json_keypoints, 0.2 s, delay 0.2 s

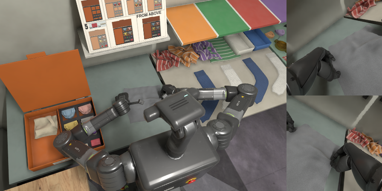R 413 -184 828, 4 21 -98, 100 -5 3, 0, tips 15 39 123, 17 53 125, 7 45 63, -10 43 56, -22 42 51. L 439 34 817, 0 -17 -99, -99 17 -3, 26, tips 15 -18 124, 15 -75 125, 6 -43 74, -10 -40 66, -21 -39 60. Base. Camera -114 215 1901, 46 -23 -86, -34 -94 7
{"right": {"points": [408.8, -208.8, 945.7, 403.5, -183.3, 828.1, 423.5, -184.3, 828.7], "thumb": [15.3, 39.1, 123.2], "index": [17.4, 52.9, 124.7], "middle": [6.9, 45.1, 62.6], "ring": [-10.1, 42.8, 55.7], "little": [-21.7, 41.8, 51.1]}, "left": {"points": [439.0, 54.1, 935.3, 416.9, 37.6, 816.2, 462.0, 30.1, 817.7], "thumb": [15.1, -18.3, 124.2], "index": [15.2, -74.8, 125.3], "middle": [6.2, -43.4, 74.0], "ring": [-9.9, -40.2, 66.1], "little": [-21.3, -39.3, 60.0]}, "base": [0.0, 0.0, 0.000]}

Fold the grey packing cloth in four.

{"right": {"points": [408.6, -208.7, 945.7, 403.2, -183.3, 828.2, 423.2, -184.3, 828.7], "thumb": [15.8, 47.6, 120.4], "index": [18.5, 44.6, 121.5], "middle": [6.8, 44.4, 63.2], "ring": [-10.7, 42.3, 55.9], "little": [-21.3, 41.7, 51.2]}, "left": {"points": [439.1, 53.4, 930.8, 417.9, 36.9, 811.8, 461.2, 29.6, 813.2], "thumb": [14.9, -20.8, 124.0], "index": [15.2, -72.8, 125.3], "middle": [6.1, -43.3, 74.0], "ring": [-9.9, -39.9, 66.4], "little": [-21.1, -38.9, 59.7]}, "base": [0.1, 0.0, 0.000]}
